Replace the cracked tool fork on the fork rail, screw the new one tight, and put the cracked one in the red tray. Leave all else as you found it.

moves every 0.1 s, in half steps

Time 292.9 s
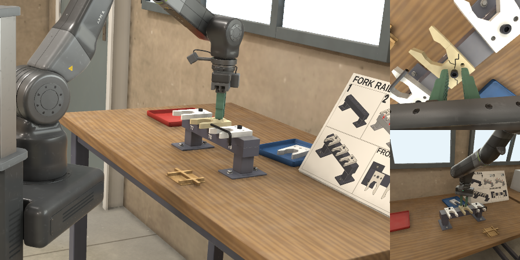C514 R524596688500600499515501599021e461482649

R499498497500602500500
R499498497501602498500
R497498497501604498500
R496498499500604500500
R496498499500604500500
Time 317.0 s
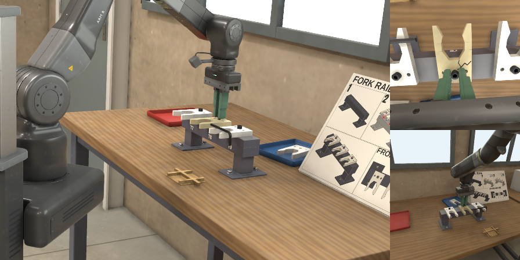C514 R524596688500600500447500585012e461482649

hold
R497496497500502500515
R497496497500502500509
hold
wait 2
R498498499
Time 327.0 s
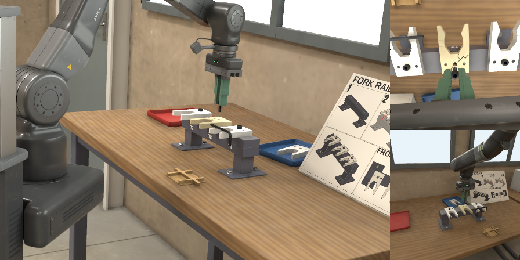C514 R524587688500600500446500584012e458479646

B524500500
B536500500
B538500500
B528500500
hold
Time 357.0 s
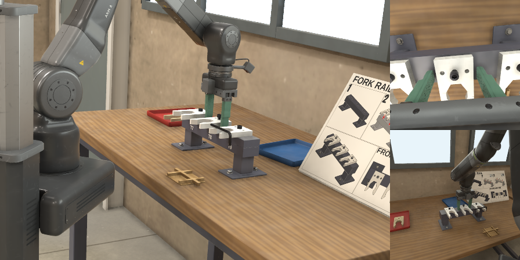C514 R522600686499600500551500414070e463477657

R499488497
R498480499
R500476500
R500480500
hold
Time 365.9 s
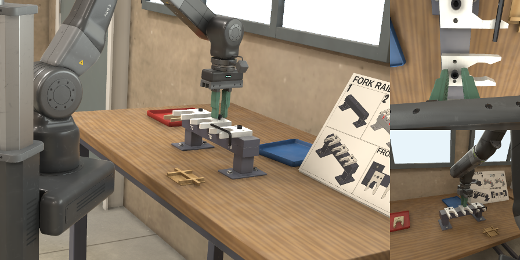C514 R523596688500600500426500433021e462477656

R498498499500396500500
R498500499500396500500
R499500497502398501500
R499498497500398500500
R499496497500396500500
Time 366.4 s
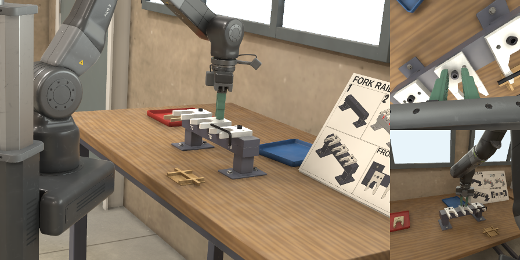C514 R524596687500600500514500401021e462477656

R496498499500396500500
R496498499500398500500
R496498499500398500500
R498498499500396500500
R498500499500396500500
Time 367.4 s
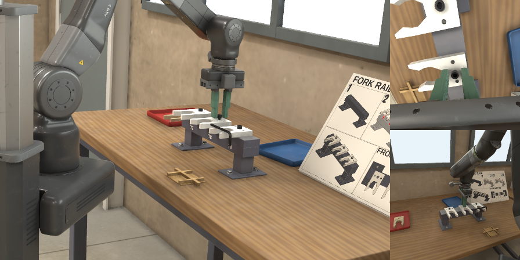C514 R524596688500600499591501542021e462477656

R496498499500398500500
R496498499500398500500
R498498499502396501500
R498498499502396501500
R498498499500398500500
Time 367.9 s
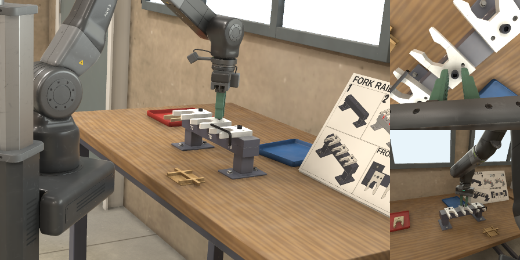C514 R524596688500600500506500600021e462477656

R498498499500408500500
R498498499500428500500
R498498499500456500500
R498498499500482500500
hold
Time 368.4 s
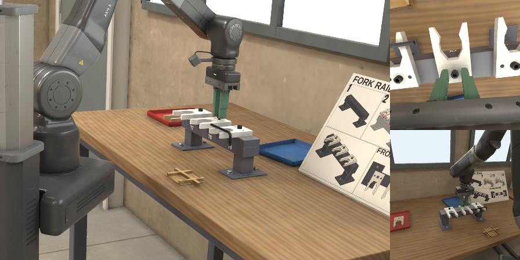C514 R524596688500600499453501588021e462477656

hold
R498500499501500498479
hold
R496498499
hold
hold
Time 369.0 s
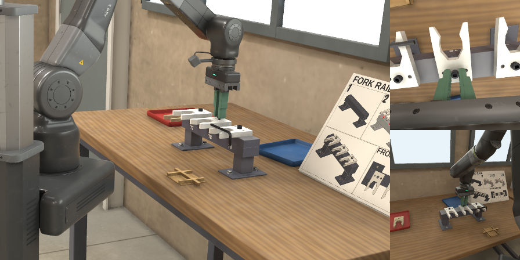C514 R524596688501600499452501588012e462477656

hold
R498498499500504500500
R496498499500522500500
R496498499500544500500
R496498499500572500500
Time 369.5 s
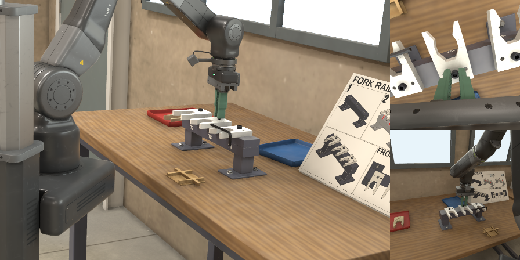C514 R524596688500600499475501597012e462477656

R496498499500592500500
R496498499500600500500
R496498499500604500500
R496498499500604500500
R496498501500604500500
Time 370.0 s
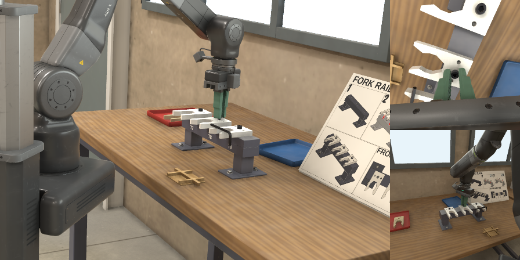C514 R524596688500600499557501582012e462477656

R496498499500604500500
R496498499500602500500
R496498499500602500500
R496498499500604500500
R496498499500604500500
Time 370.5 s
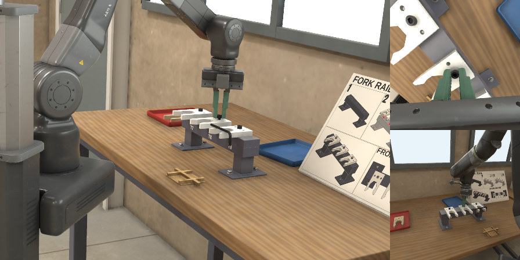C514 R524596687499600500600501499012e462477656

R496498499498602499500
R498498499498602499500
R498498499500604500500
R498498499501604498500
R498498499501602498500
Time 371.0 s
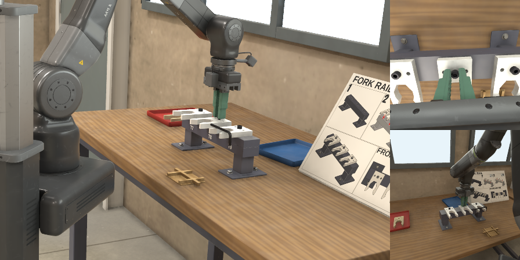C514 R523596687499600500546500411012e462477656

R498498499500602500500
R498498499500604500500
R498498499500604500500
R498498499500604500500
R498498499499604497500
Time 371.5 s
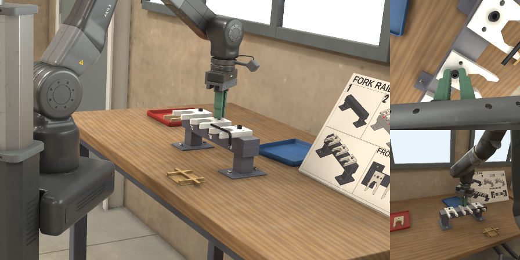C514 R523596688499600500461500408012e462477656

R498498499499602497500
R499498497500602500500
R499498497500604500500
R499498497500604500500
R499498497500602500500
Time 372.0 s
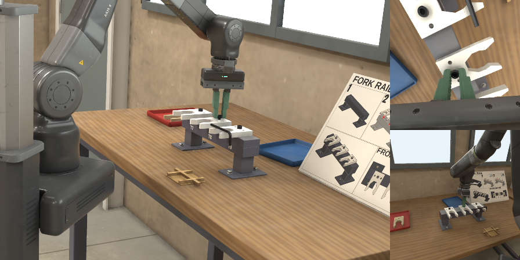C514 R523596688499600500400499490012e462477656

R499498497498602499500
R497498497498600499500
R497498497501582498500
R497498497501558498500
R497498497498532499500
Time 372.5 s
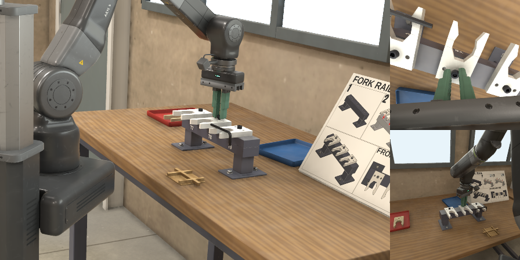C514 R524596688500600501418500557012e462477656

hold
hold
hold
R497498497500500500514
R497498497500500500509
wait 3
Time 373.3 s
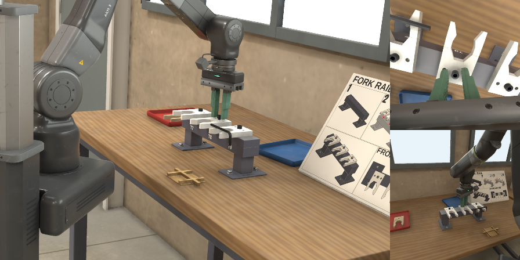C514 R523596688500600500421500562021e462477656

R498498499
R497498501500488500500
R498498499500466500500
R498498499500440500500
R498498499500416500500
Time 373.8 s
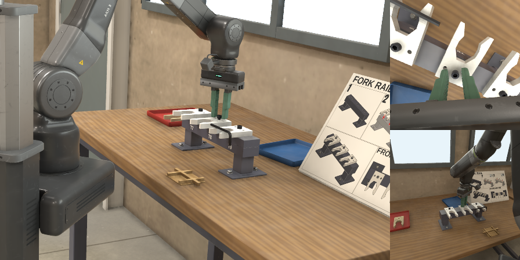C514 R523596688500600500408500540021e462477656

R498500499500402500500
R498500499500398500500
R498498499502398501500
R498498499502398501500
R499498497500396500500
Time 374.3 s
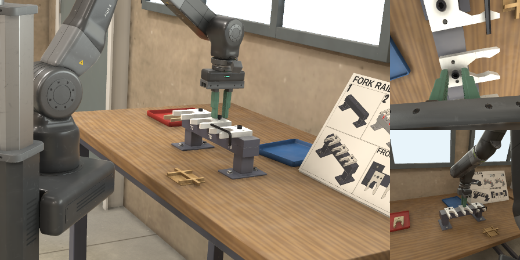C514 R523596688500600500414500449021e462477656

R499498497500396500500
R496498499500396500500
R496498499500398500500
R498498499500398500500
R498498499500396500500
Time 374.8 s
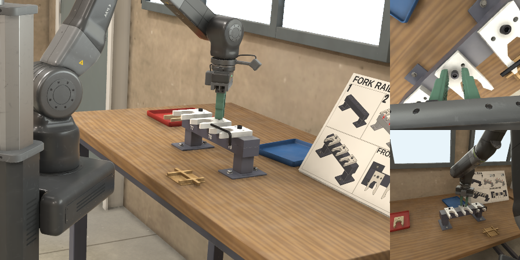C514 R524596687499600500495500400021e462477656

R496500499500396500500
R496498499500398500500
R496498499500398500500
R498498499500396500500
R498500499500396500500
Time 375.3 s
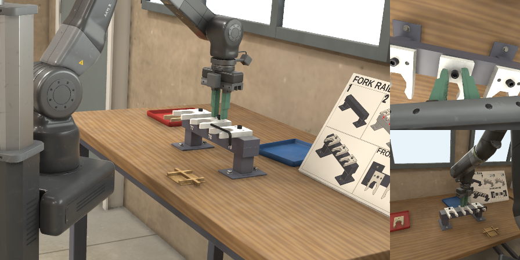C514 R524596687500600500580500440021e462477656

R496500499500398500500
R497498497500398500500
R499498497500396500500
R498498499500396500500
R498498499500398500500
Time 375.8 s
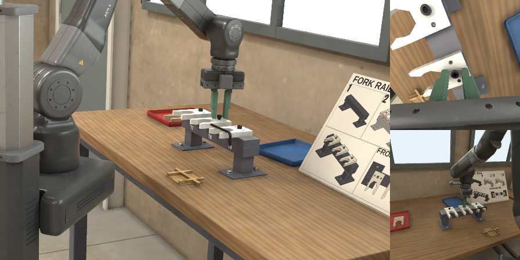C514 R524596687500600499597500523021e462477656

R498498499500398500500
R498498499500396500500
R498498499500396500500
R498498499500396500500
R498498499500398500500
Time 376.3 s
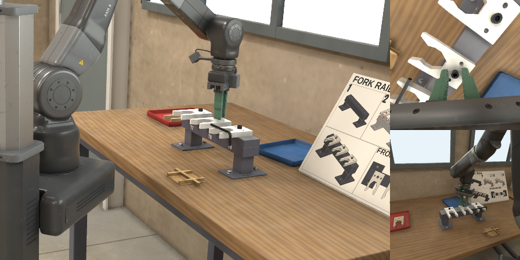C514 R524596688500600499526501597021e462477656

R496498499502398501500
R496498499502408501500
R499498497500428500500
R498498499500456500500
R498498499500482500500
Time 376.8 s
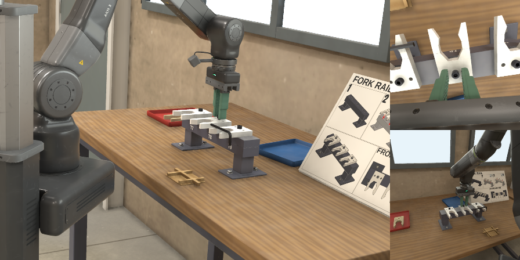C514 R524596688500600500454500589021e462477656

hold
hold
R498498499500500500479
hold
hold
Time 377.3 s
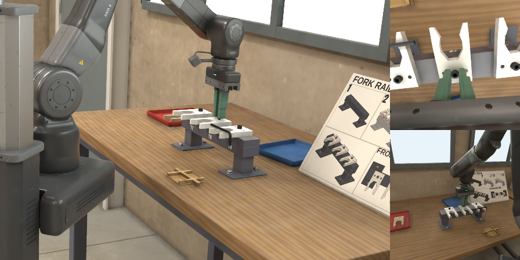C514 R524596688500600499452500588012e462477656

hold
R499500497501504498500
R497500497501522498500
R497500497500544500500
R496500499500572500500
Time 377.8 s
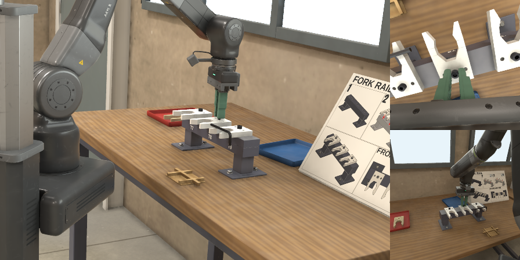C514 R524596688500600500475500597012e462477656

R496500499500594500500
R499500497500602500500
R499500497500602500500
R499500497500602500500
R499502497498604499500
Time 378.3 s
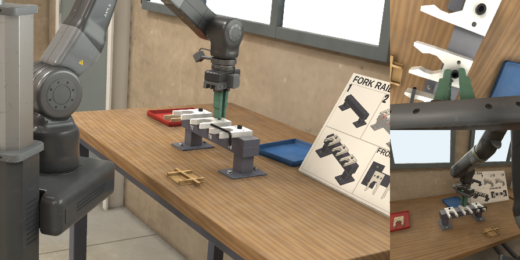C514 R524596688500600500565500576012e462477656

R499500497498604499500
R499500497500602500500
R498500499500602500500
R498500499500604500500
R498500499500604500500
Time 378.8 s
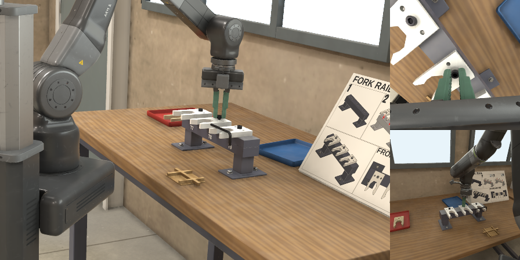C514 R524596687500600499600500499012e462477656

R499500497500602500500
R499500497500602500500
R499500497498604499500
R499500497498604499500
R499500497500604500500
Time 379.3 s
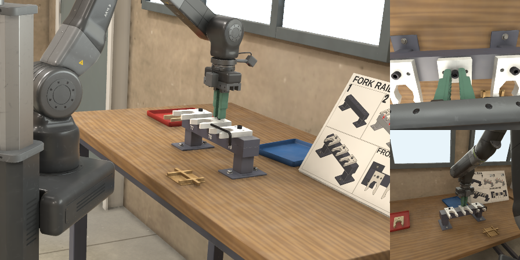C514 R523596687499600500546500411012e462477656

R499500497500604500500
R499500497500602500500
R498500499500602500500
R498500499498604499500
R498500499498604499500
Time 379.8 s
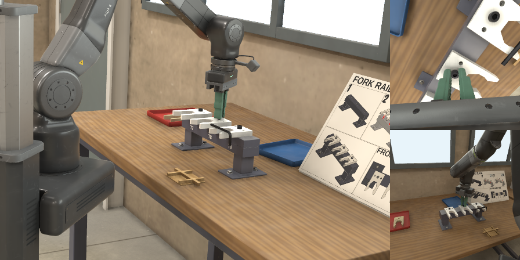C514 R523596688499600500452499412012e462477656

R498500499501602498500
R499500497501602498500
R499500497500604500500
R496500499498604499500
R496500499498602499500
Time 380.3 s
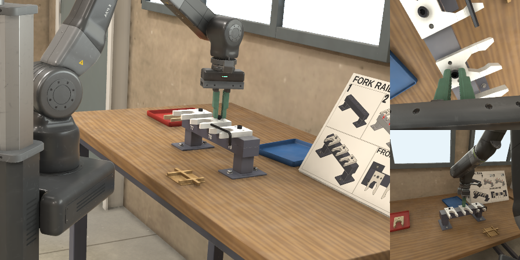C514 R523596688500600500402500481012e462477656

R496500499500602500500
R499500497500600500500
R499500497500582500500
R499500497500558500500
R499500497500532500500
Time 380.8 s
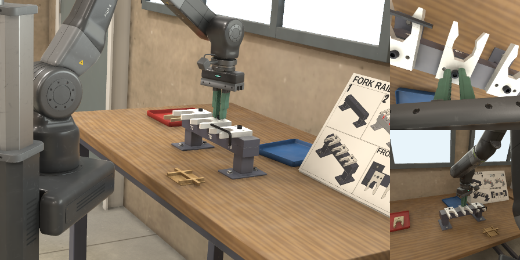C514 R523596688500600500418500557012e462477656

hold
hold
R499500497500500500514
R499500497500500500509
hold
hold
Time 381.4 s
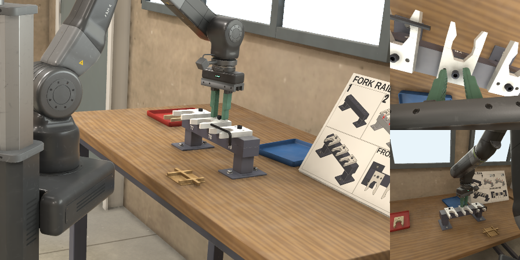C514 R524597688500600500421500562026e462477656

hold
hold
R496498499501496498500
R497498501501478498500
R497498501500454500500
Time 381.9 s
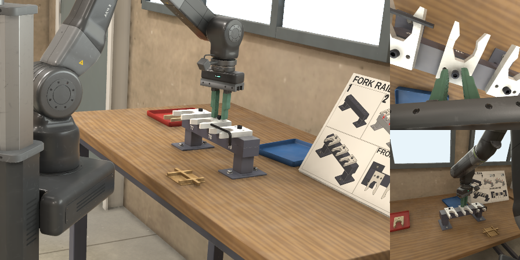C514 R524597688500600500414500552021e462477656

R498498499500428500500
R497498497500408500500
R497498497500398500500
R496498499500396500500
R498498499500398500500
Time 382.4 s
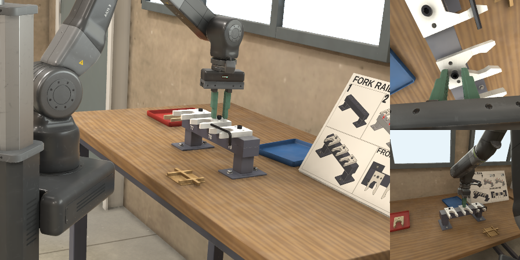C514 R523596688500600500406500466021e462477656

R498500499500398500500
R498500499500396500500
R498498499500396500500
R498498499500398500500
R498498499500398500500
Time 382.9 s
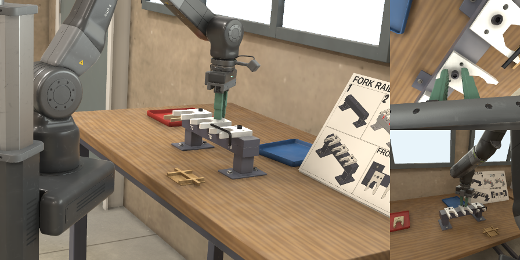C514 R523597687500600500475500403021e462477656

R496498499500396500500
R496498499500396500500
R498498499499398502500
R498498499499398502500
R498500499500396500500
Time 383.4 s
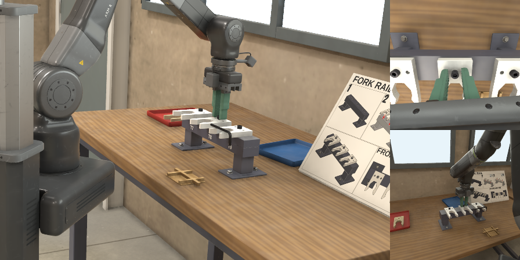C514 R524597687499600499559500419021e462477656

R498500499502396501500
R496498499500396500500
R496498499500398500500
R498498499500398500500
R498498499500396500500
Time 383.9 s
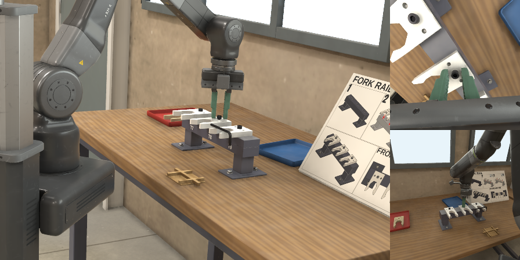C514 R524597687499600499600501504021e462477656

R496498499502396501500
R496498499502398501500
R499498497500398500500
R498500499501396498500
R498500499500396500500
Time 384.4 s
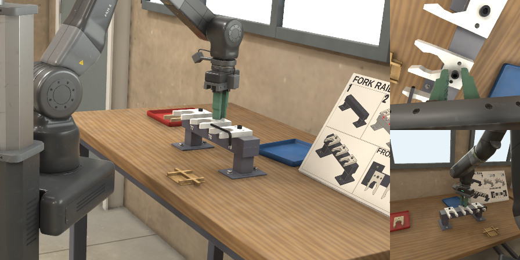C514 R524597688500600499553501585021e462477656

R496498499500398500500
R498498499500398500500
R498498499502400501500
R498498499502418501500
R499498497500442500500
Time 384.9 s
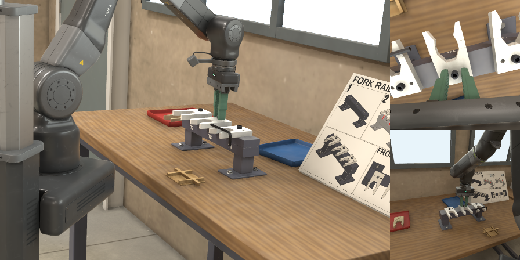C514 R524597688500600500461500592021e462477656

R497498497500468500500
R496498499
hold
R498498499
R498498499500500500479
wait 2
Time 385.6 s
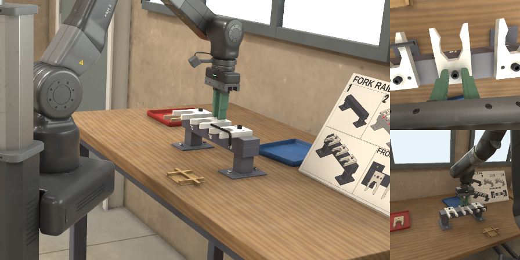C514 R523596688500600500452500588021e462477656

hold
hold
hold
R498498499501504498500
R498498499501522498500
R498498499500544500500
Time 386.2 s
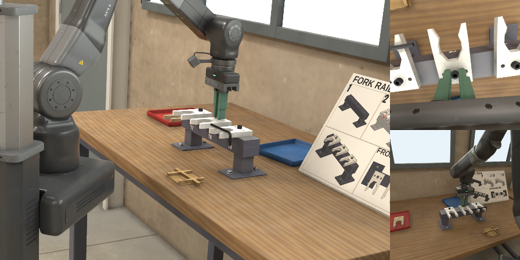C514 R523596688500600500459500591012e462477656

R498498499500572500500
R498498499500594500500
R498498499500602500500
R498498499498602499500
R498498499498602499500
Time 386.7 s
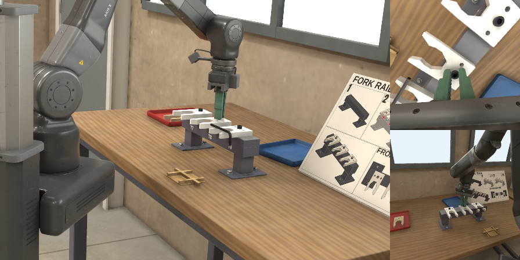C514 R524597688500600499540501592012e462477656

R498500499500602500500
R498498499500604500500
R497498497498604499500
R497500497498602499500
R497500497500602500500
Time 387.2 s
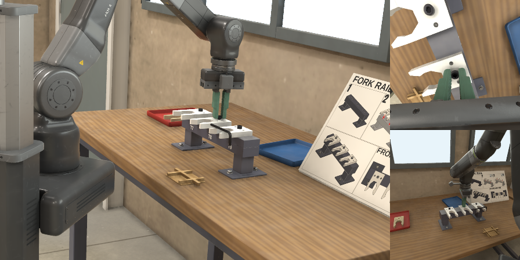C514 R524597688500600499598501519012e462477656

R497500497500604500500
R497500497498604499500
R497500497498604499500
R497500497500604500500
R497498497500602500500
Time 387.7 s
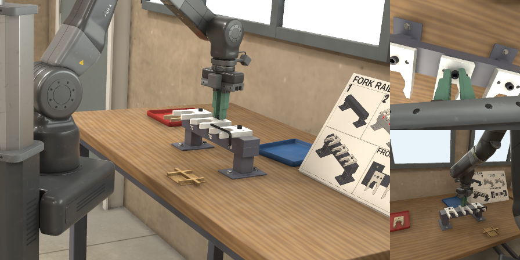C514 R524597687499600500570500428012e462477656

R497498497500602500500
R497498497500604500500
R496498499500604500500
R496500499500602500500
R496500499500602500500
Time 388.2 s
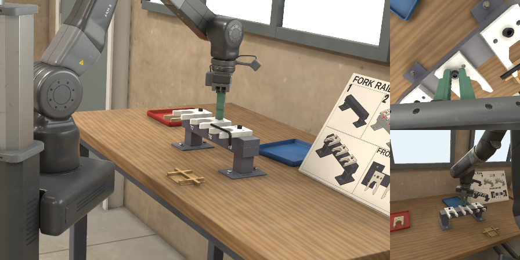C514 R523597687499600500480500402012e462477656

R496500499498604499500
R496500499498604499500
R496500499500604500500
R496500499500604500500
R496500499500602500500
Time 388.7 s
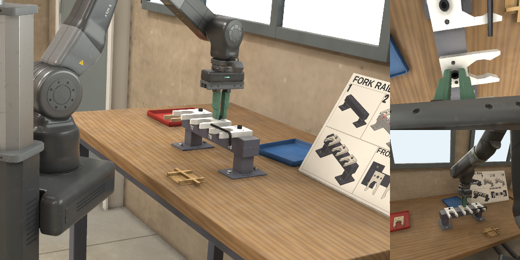C514 R523597688500600500412500453012e462477656

R498500499500602500500
R498500499500604500500
R498500499501600498500
R498500499501582498500
R498500499500558500500
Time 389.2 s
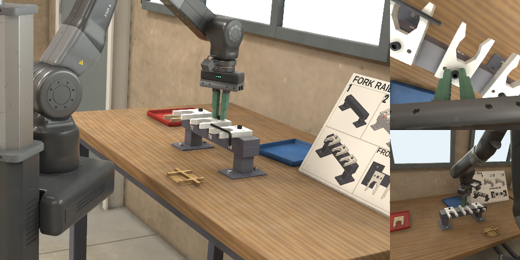C514 R523597688500600500410500544012e462477656

R498500499500530500500
R498500499500510500500
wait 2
R498500499500500500514
R498500499500500500509
hold
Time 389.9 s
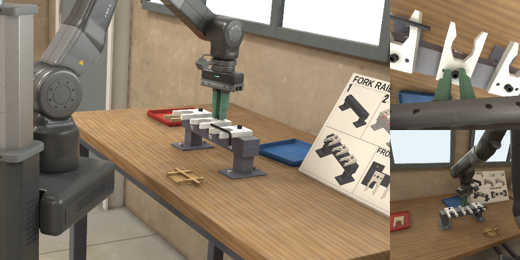C514 R523597688500600500421500561012e462477656

hold
hold
hold
R498498499500488500500
R498498499500468500500
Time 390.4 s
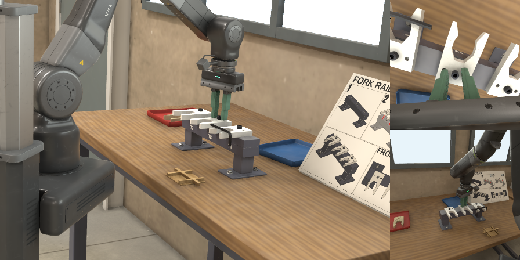C514 R523597688500600500417500556021e462477656

R498498499500442500500
R498498499501416498500
R498498499501402498500
R497498497500398500500
R499498497499396502500
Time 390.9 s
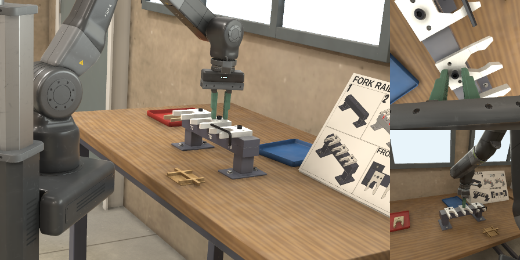C514 R523597688500600500403500476021e462477656

R498498499500396500500
R498500499502396501500
R496498499500396500500
R498498499500398500500
R498498499500398500500
